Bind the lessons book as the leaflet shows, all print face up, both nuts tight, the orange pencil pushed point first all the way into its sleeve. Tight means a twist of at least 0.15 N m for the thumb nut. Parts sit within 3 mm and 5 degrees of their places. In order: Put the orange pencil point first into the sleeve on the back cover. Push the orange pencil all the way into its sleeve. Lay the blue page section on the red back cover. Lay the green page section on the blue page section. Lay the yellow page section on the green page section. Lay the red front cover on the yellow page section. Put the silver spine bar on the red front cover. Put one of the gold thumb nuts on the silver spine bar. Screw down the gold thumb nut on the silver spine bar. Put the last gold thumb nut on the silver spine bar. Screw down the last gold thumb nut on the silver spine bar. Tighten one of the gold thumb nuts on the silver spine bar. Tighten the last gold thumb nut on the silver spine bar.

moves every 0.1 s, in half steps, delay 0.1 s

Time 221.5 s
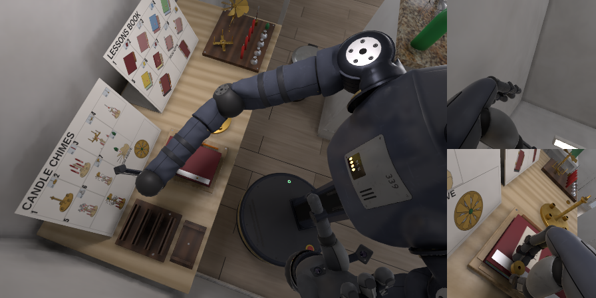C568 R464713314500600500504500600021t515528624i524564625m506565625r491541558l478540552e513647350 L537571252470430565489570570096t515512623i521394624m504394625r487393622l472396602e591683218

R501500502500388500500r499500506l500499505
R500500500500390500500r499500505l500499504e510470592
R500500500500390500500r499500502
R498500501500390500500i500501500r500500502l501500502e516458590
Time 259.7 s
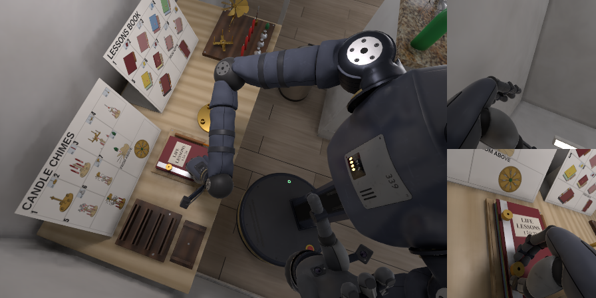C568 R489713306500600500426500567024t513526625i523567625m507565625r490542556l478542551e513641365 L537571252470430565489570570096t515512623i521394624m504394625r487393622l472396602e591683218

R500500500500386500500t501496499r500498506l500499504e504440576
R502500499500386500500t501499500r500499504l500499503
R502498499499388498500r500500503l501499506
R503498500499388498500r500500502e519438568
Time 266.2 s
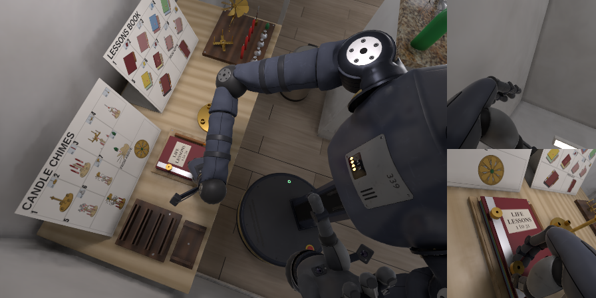C568 R490713306500600500475500597014t513532624i524561625m506560624r489543556l478542551e515648356 L537571252470430565489570570096t515512623i521394624m504394625r487393622l472396602e591683218

R494498499501488502500t501498500i500501500m500501500
R496500501500434500500t501497500i500503500m500502500
R498500501500400500500t501497500i500504500m500503500e488456555
R500500503500388500500t501495500i500506500m500506500r500499502l500499501
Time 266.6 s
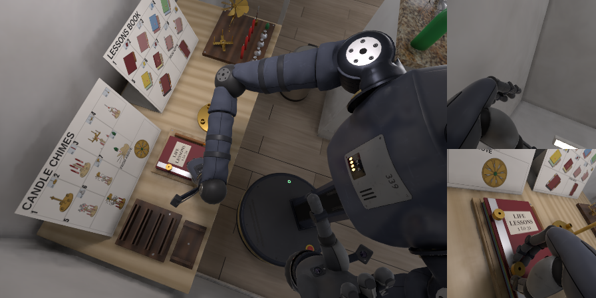C568 R489712306500600500441500581021t513528624i524564625m506563624r489543556l478542551e514644361 L537571252470430565489570570096t515512623i521394624m504394625r487393622l472396602e591684218

R501500502500388500500t501496500i500505500m500506500r501496504l500500503e500446574
R501500502500390500500r500499505l500499504
R501500502499390498500t501499500i500502500m500502500r500499503l501497504e512440578
R503500500499388498500m500501501r500501505l501498505
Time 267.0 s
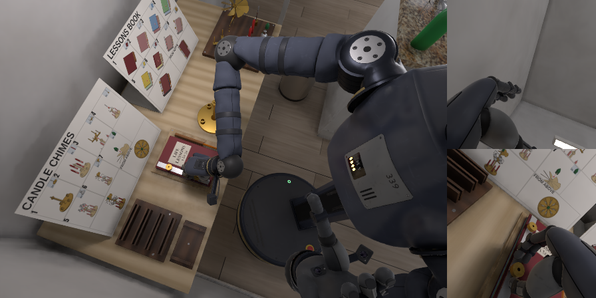C568 R489713306500600501401500511030t514524624i524569625m506569624r490541560l478540555e514632377 L537571252470430565489570570096t515512623i521394624m504394625r487393622l472396602e591683218

R502498499497388500500e518436569
R500500500497388500500
R498498501498414501500r500500502l500500502
R498498501497458500500
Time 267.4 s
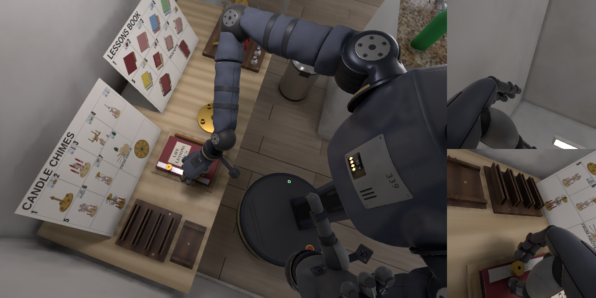C568 R489712306500600501421500439030t514524624i524570625m506570625r490541564l478539559e517620388 L537571252470430565489570570096t515512623i521394624m504394625r487393622l472396602e591683218

Rr500499501
Rr500499501
Rt501507500i500493500m500491500l501500500
Rt501511500i500489500m500489500
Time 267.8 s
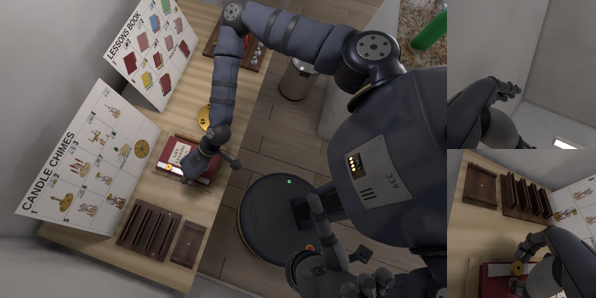C568 R489712306500600500424500435028t515525624i524568625m506568626r490540566l478539560e517619388 L537571252470430565489570570096t515512623i521394624m504394625r487393622l472396602e591683218

Rt500503500i500497500m500498499
Rt500505499i499499500m500499499r500500499l500500499
Rt501512496i499497498m500496497r500500497l500500497
Rt502519494i499492497m499491497
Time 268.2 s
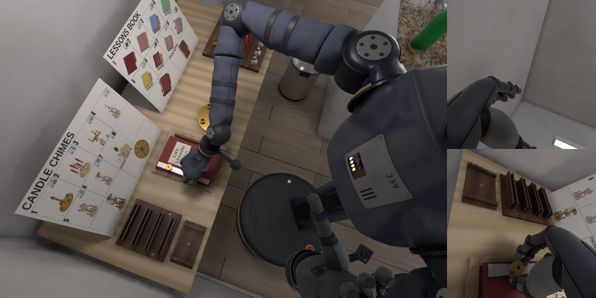C568 R489712306500600500424500435016t515531624i523563625m506562624r490540565l479539559e517619388 L537571252470430565489570570096t515512623i521394624m504394625r487393622l472396602e591683218

Rr500500497l501500497
R497500500i499492498r500500497l501501497
Rt501517494m500494498
Rr500500497l500500498
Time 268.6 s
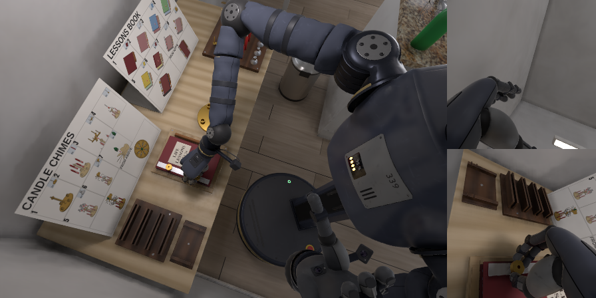C568 R489713306500600500424500435013t515532624i524562625m506560624r490540561l479540555e517619388 L537571252470430565489570570096t515512623i521394624m504394625r487393622l472396602e591683218

Rr500500497l500500498
hold
Rr500501498l500501498
R496500498501524502500e497512492
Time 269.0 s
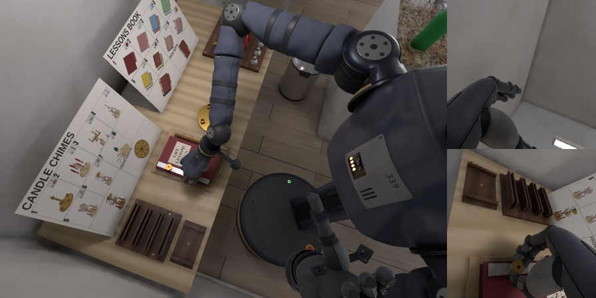C568 R489713306500600500424500435013t515532623i524562625m506560624r490540558l479540553e517619388 L537571252470430565489570570096t515512623i521394624m504394625r487393622l472396602e591683218

R496500498501568502500
R496500498500602500500r499501499l500501499e491558460
R496500498500614500500
R496500498501614502500e480560425
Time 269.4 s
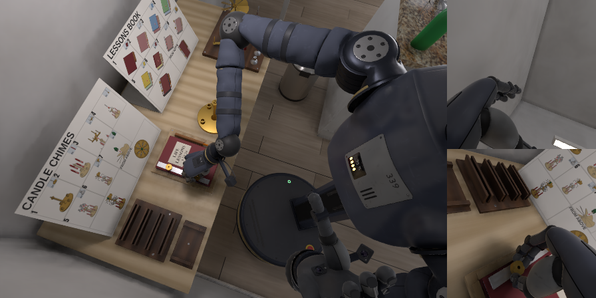C568 R489713306501600499400501493013t514532623i524561625m506559624r490541557l478541551e516630381 L537571252470430565489570570096t515512623i521394624m504394625r487393622l472396602e591684219

R496498498501614502500t504518494m500495498r500501499
R496498498501614502500e490558418
R494498499503614500500
R494498499502612499500e500548426
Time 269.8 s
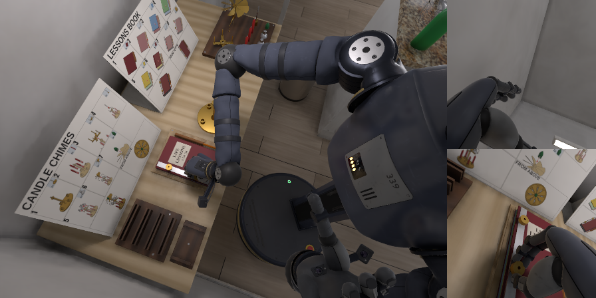C568 R489713306500600500428500569013t513532623i524561625m506560624r490542556l478541551e514642365 L537571252470430565489570570096t515512623i521394624m504394625r487393622l472396602e591683218

R497498500500612500500
R497498500501588502500t503509498i499497499m500497499e505530449
R497498500503544500500t500499500i500499500m500499500
R496498501501488502500t500498500i500501500m500501500
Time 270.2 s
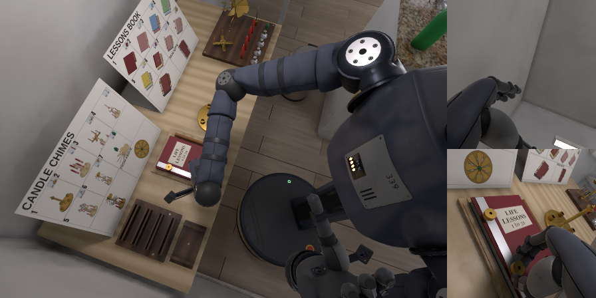C568 R489712305500600500479500598015t512531624i524562625m506561625r490542556l478541551e515648355 L537571252470430565489570570096t515512623i521394624m504394625r487393622l472396602e591683219

R497500500500434500500t500497500i500502500m500502500
R498500501500400500500t501497500i500504500m500503500e490458554
R501498502500390500500t501495500i500506500m500506500r500499502l500499501
R502498503500388500500t502495500i500505500m500507500r500497503l500499504e497442574
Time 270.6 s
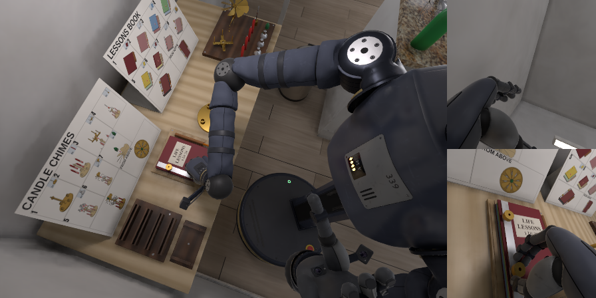C568 R489712306500600500426500567023t513526624i524566625m506565625r490542557l478541551e513641365 L537571252470430565489570570096t515512623i521394624m504394625r487393622l472396602e591683218

R501500502500388500500i500504500r500499506l500499503
R501500502500388500500r500499504l501499506
R500500500499388498500m501501500r500500503l501499504e517440574
R500500500499388498500t500500501r500500502l501499504
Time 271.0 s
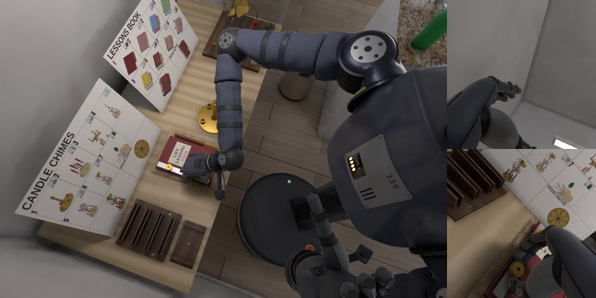C568 R489712306500600501401500490031t515523624i524569625m506570625r490540562l479539557e515629381 L537571252470430565489570570096t515512623i521394624m504394625r487393622l472396602e591683218

R500502500497388500500r500500502e513436552
R500500503497414500500r500500502
R498498501497458500500r500500502
Rr500500502
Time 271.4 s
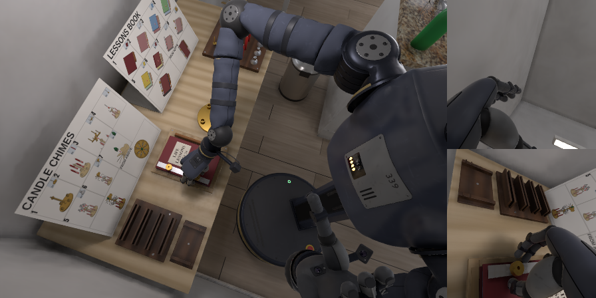C568 R489712306500600500424500435031t515523625i524570625m507570625r490540565l479539559e517619388 L537571252470430565489570570096t515512623i521394624m504394625r487393622l472396602e591683218

R500500500
Rt500510500i500493501m500492501
Rt500512500i500490501m500489501
Rt501503499i499497500m500497500
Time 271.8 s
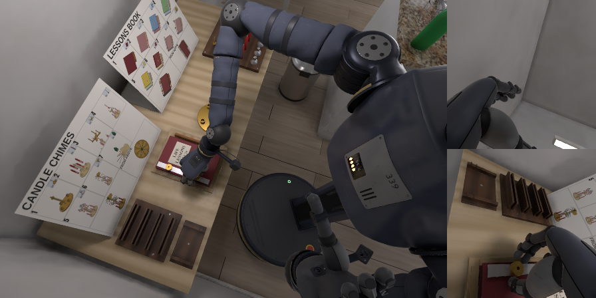C568 R489712306500600500424500435020t514529625i524564626m507564626r490540566l479539559e517619388 L537571252470430565489570570096t515512623i521394624m504394625r487393622l472396602e591683218

Rt501506498i499500499m499500499r500500499
Rt502513495i499498498m499499497r500500497l500500498
Rt502520493i499493497m499493496l501500497
R499500498i499494498m500494497r500500497
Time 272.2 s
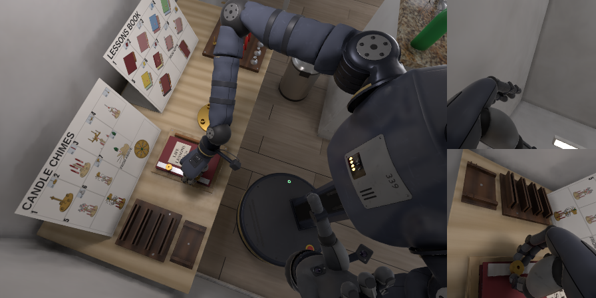C568 R489713306500600500424500435015t515532624i523563624m506562623r490540564l479539558e517619388 L537571252470430565489570570096t515512623i521394624m504394625r487393622l472396602e591683218

Rt502518494i499493498r500500497l501501497
Rm500496499r500500497
Rr500500497l500500498
Rr500501497l500500498
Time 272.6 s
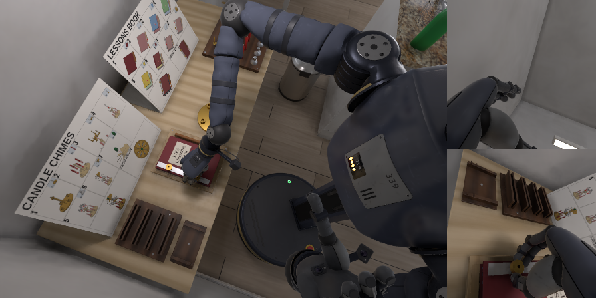C568 R489713306500600500424500435014t514532623i523562624m506561623r490540560l479540555e517619388 L537571252470430565489570570096t515512623i521394624m504394625r487393622l472396602e591683218

Rt504518494l500500498
hold
Rr500501498l500501498
hold
R498498497500524500500
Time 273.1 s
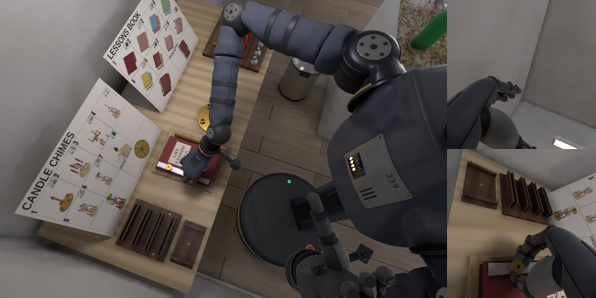C568 R489713306500600500424500435014t514532624i523562624m506561623r490541557l479541552e517619388 L537571252470430565489570570096t515512623i521394624m504394625r487393622l472396602e591683218

R498498497500568500500r499501499l500501499e500542483
R496498495500602500500
R496498495501612502500e483562438
R496498495501614502500
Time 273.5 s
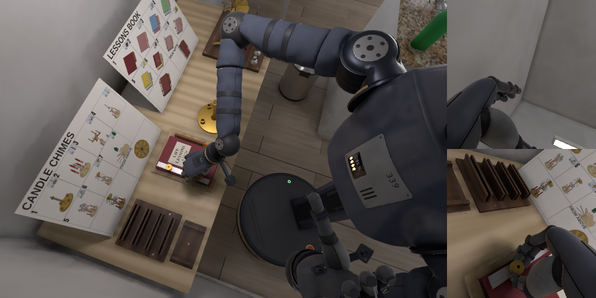C568 R489713306501600500400501493014t514532624i524562624m506560623r490542556l478542551e516630381 L537571252470430565489570570096t515512623i521394624m504394625r487393622l472396602e591683218

R495500496501614502500e482558417
R495500496501614502500
R495498496501614502500e496554419
R494498499503614500500
